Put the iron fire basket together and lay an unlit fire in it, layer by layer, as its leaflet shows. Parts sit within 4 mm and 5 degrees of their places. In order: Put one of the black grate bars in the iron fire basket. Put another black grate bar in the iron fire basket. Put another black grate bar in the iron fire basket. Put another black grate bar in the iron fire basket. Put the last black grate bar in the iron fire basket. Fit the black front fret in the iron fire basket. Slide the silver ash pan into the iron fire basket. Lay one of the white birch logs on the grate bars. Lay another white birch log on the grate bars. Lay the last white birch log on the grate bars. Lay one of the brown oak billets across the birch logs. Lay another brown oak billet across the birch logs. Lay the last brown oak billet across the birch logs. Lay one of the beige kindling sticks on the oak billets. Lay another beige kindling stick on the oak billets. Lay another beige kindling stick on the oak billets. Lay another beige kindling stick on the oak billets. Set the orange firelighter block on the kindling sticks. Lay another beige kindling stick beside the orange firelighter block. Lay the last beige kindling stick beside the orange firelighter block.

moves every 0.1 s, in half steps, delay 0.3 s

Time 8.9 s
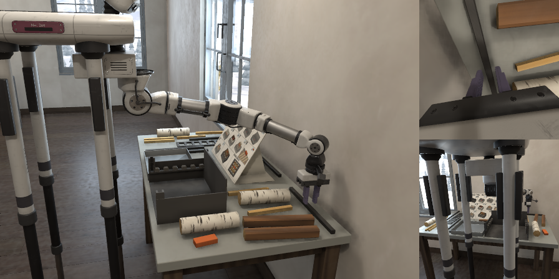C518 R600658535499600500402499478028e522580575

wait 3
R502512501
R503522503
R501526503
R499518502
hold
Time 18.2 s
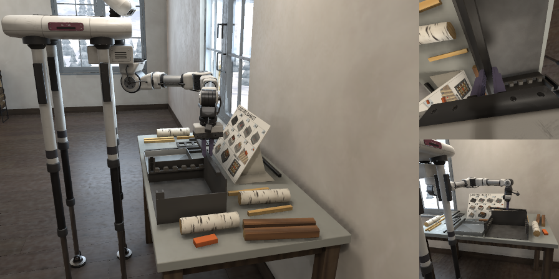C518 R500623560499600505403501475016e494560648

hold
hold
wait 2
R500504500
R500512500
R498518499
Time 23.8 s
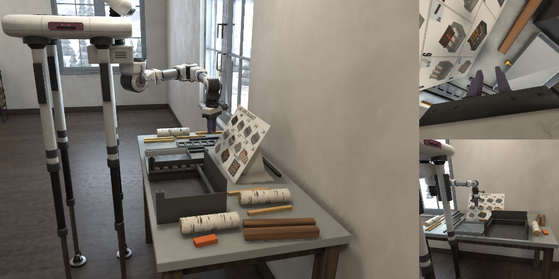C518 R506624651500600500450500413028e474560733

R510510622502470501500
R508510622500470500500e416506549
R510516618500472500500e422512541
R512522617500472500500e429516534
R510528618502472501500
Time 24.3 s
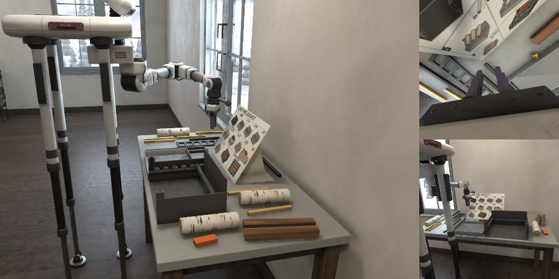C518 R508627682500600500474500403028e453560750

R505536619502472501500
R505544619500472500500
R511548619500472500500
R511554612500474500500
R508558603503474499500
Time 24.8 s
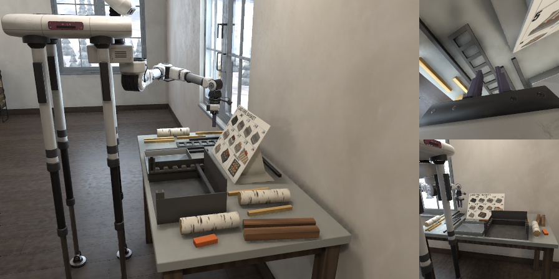C518 R510634711499600500498500400028e435564758

R505566592503476499500
R505568579503480499500
R504562554500488500500
R504548528500494500500e499532497
R501528509
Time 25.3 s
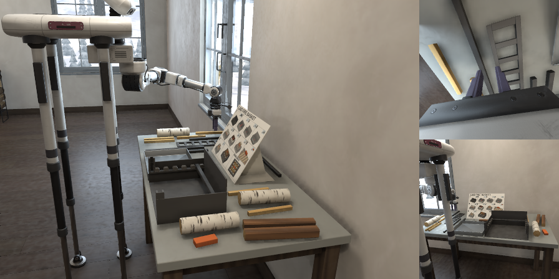C518 R511649738500600500520500402028e426570760

hold
hold
hold
hold
R501516498
R503530497
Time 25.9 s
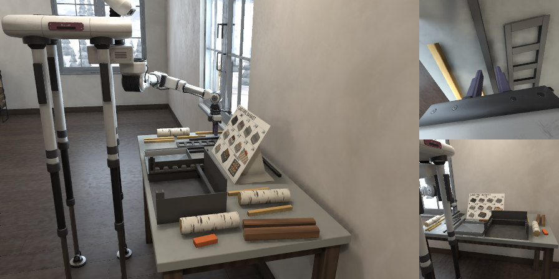C518 R512657743500600500524500403028e426576759

R503536497
R503526499
R500514500
hold
hold
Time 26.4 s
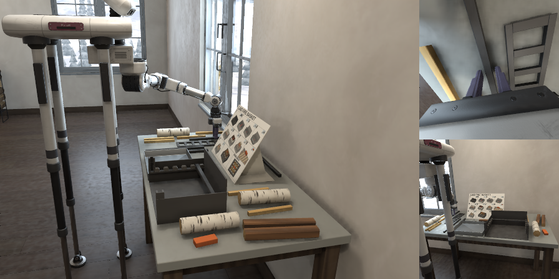C518 R512663743500600500524500403028e427579759

R500500500500500500479
hold
hold
hold
hold
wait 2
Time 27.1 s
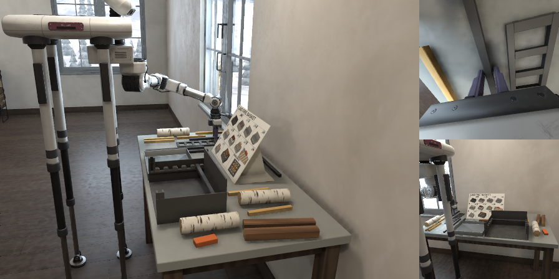C518 R512664743500600500524500403016e427580759

hold
R497472495
R495444488500504500500
R498412474501508498500
R498396460500510500500
R496390446500512500500
R493394441500514500500
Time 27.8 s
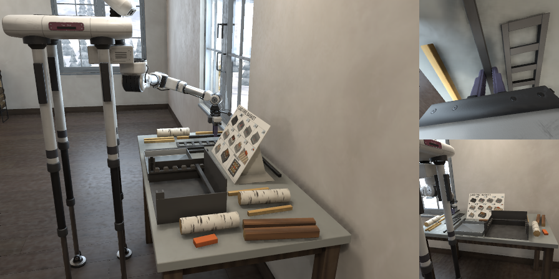C518 R512657741500600500523500403016e427577759

R494394439500516500500
R495392442499516502500
R493390441499514502500e510450495
R491390441500514500500e511452493
R492392439500514500500
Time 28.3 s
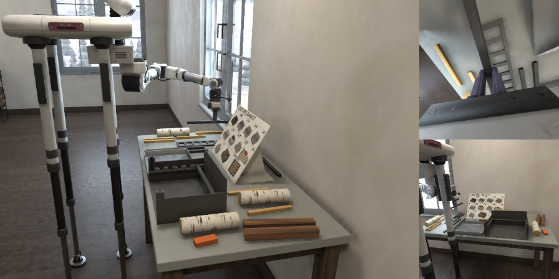C518 R511631728500600500511500401016e427563760

R495392436500516500500
R493396429500516500500
R491400422500518500500
R490412411500522500500
R491430401499524502500
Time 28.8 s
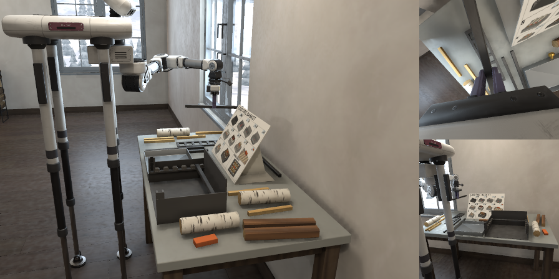C518 R509605712499600501499501400016e431550758

R490462390499526502500
R487490385499528502500
R486508383498528499500
R485516385498528499500
R481522385500528500500
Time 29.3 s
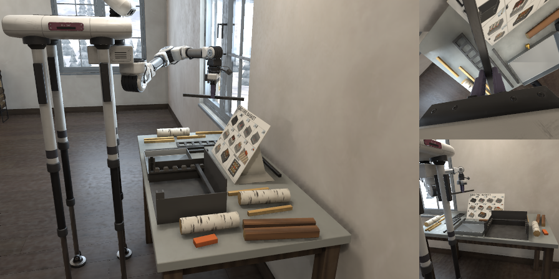C518 R506589688498600501479501402016e441539751

R479526387499528502500e580508445
R479526385499528502500
R481526385500528500500
R482524383500528500500
R484524384500528500500
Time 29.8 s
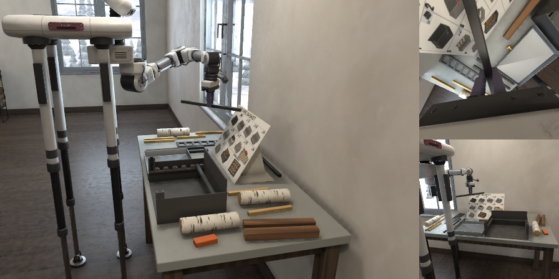C518 R502595659497600501456500410016e460539740

R484522382500528500500
R485520380500528500500
R487522381500528500500
R489524386499528502500
R491524386500528500500
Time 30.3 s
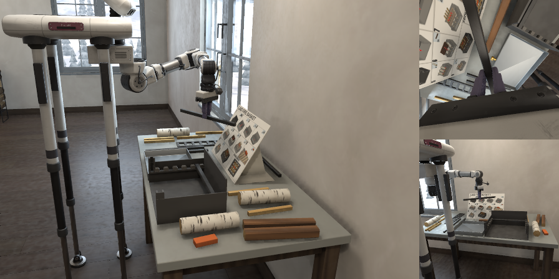C518 R498602630498600503435501424016e480540719

R490524384500526500500e538526384
R487524381500526500500
R484526382500528500500
R485530386498528499500
R486534391498526499500
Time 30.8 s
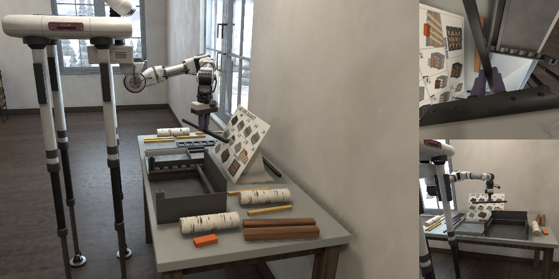C518 R496609600497600504419500442016e493544691

R489542392500526500500
R491550395500526500500
R490560405500522500500
R489562419498520499500
R494556446498514499500
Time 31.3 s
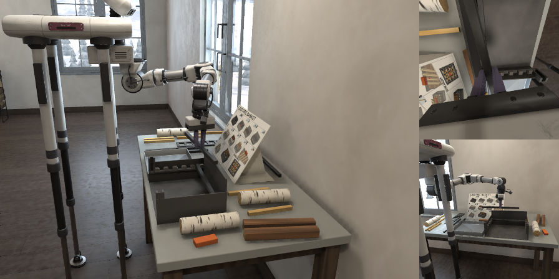C518 R492619572498600506407500463016e496551662

R496542472500508500500
R499522491
hold
R502498501
R502496501
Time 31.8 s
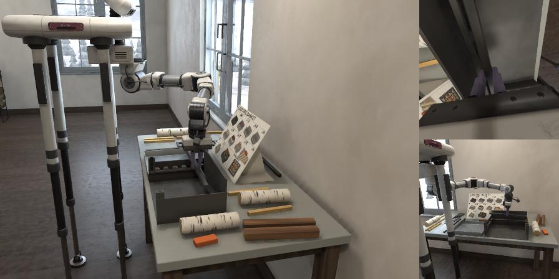C518 R490633557498600506403500475016e493561643

hold
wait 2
R499504502
R499512502
R499518502
R501518498
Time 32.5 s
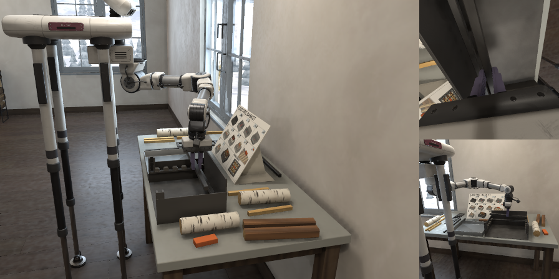C518 R490633557498600506403500475016e493561643

R500518494
R500518492
R500518494498500499500
R499518497496500499500
R499520497494500498500
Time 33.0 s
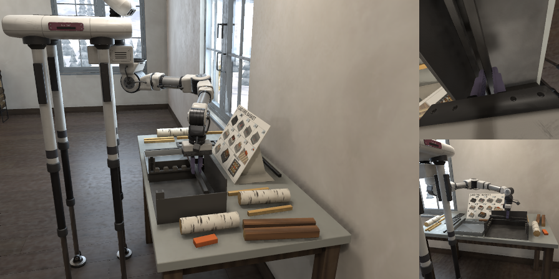C518 R490638557498600506403500475016e493564642

R498520499494500498500
R497516501494500498500
R497512501494500498500
R497512501
R497512501
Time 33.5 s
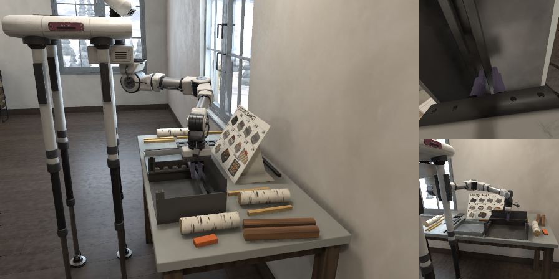C518 R490644556499600502403500475016e493567643

R497510501
R500506500
R500502500
R501502498
hold
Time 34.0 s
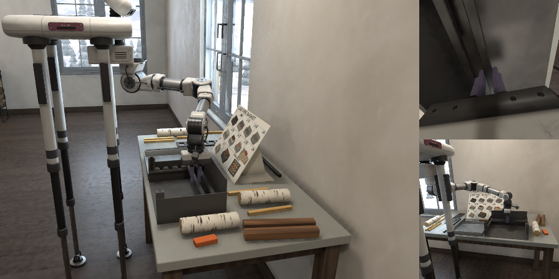C518 R490648556500600500403500475016e493569644

hold
hold
R500502500498500499515
R500502500498500499512
hold
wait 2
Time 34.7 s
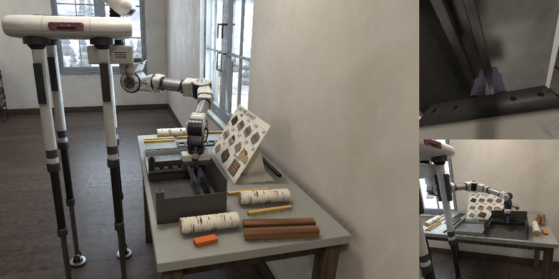C518 R490649556500600501403500475016e493569644

hold
hold
hold
R502470501
R505440504
R515412519496500499500
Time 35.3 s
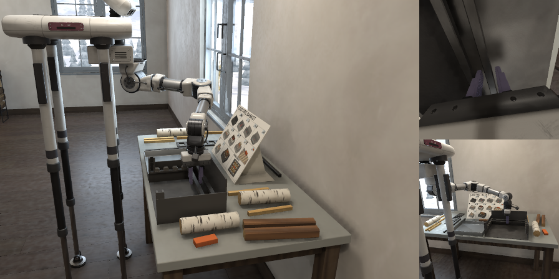C518 R490649556500600500403500475028e493569644

R524406539494500498500
R540408560492500498500
R547420573490500499500
R552432581488500498500
R554440584488500498500
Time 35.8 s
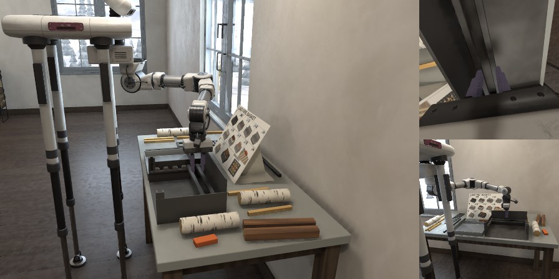C518 R492634560501600498403501475028e495561651

R556450589489500496500
R558456591489500496500
R561462594488500498500
R563464595486500498500
R562464597486500498500
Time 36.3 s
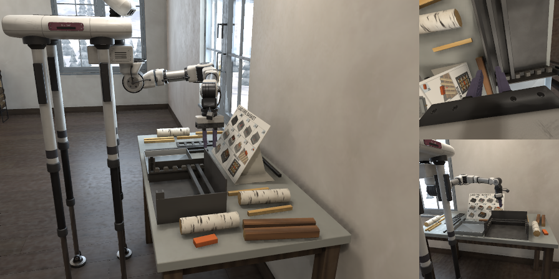C518 R505617580504599488403500475028e496553677

R558462596487500496500e469514601
R560464596489500496500e465514592
R562464597489500496500
R564464599486500498500
R562462599486500498500
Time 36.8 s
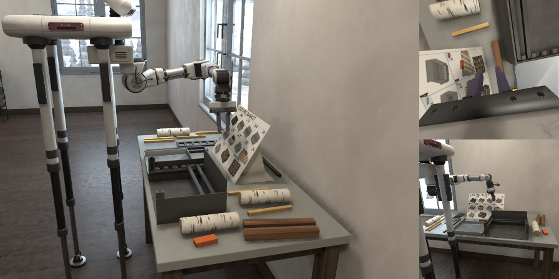C518 R520607604506597476403500475028e490553705

R564464599486498498500
R566464598487498496500
R566466598487500496500
R562468599487500496500
R560476596487500496500
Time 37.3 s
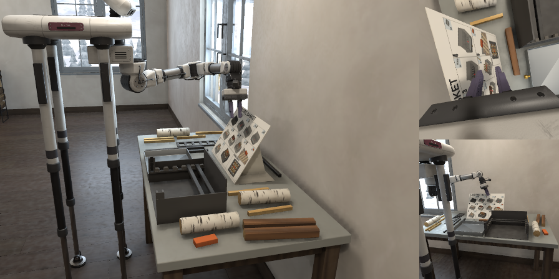C518 R535598629509593465403500475028e480557724

R563486595487500496500
R565496595487500496500
R564504597486500498500
R564508599486500498500
R561516594487500496500
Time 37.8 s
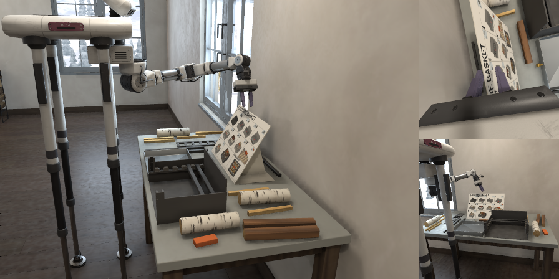C518 R551591654512588454403500475028e473561733

R547550573490498497500
R530588545494498498500
R515614519
R509618505
R503618499
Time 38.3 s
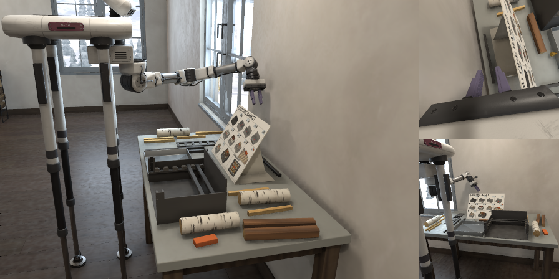C518 R566595677514581444403500475028e472568734

R500618500
R499624502
R499624502
R496622499
R494612498
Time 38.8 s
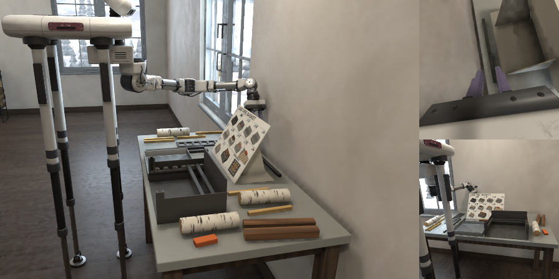C518 R568624680515581443403500474028e471583733

R496588499
R500558500
R502526501
R502510501
hold
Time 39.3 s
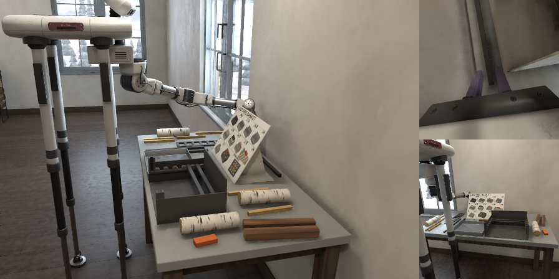C518 R567653679515581443403500474028e470597729

hold
hold
R504512495500502500500
R505526489
R506532487
R502526494
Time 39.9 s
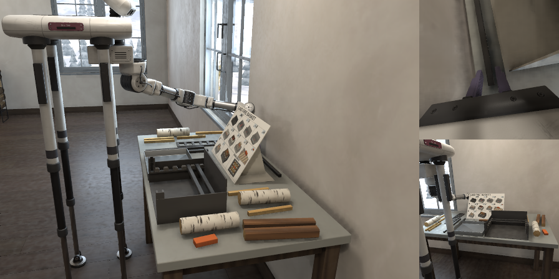C518 R567656680515581443403500474028e470598728

R500514500
R500506500
hold
R501500498500500500479
hold
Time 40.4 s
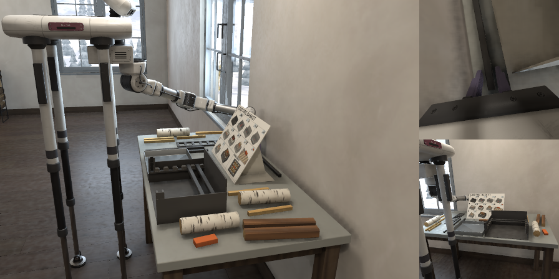C518 R568662678515581443403500475028e471600725

hold
hold
hold
hold
hold
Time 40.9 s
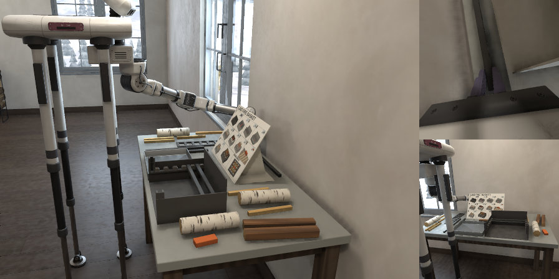C518 R568662678515581443403500475016e472600725

hold
R494498521
R490498541
R484498560
R482500564
R479500569
R476498572
R476498572
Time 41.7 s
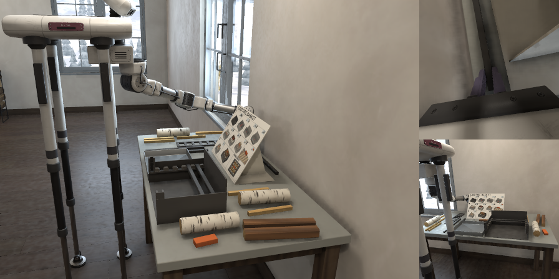C518 R566662686514581443403500475016e469601727

R477498568
R480498565
R480498565
R482498566
R482500566
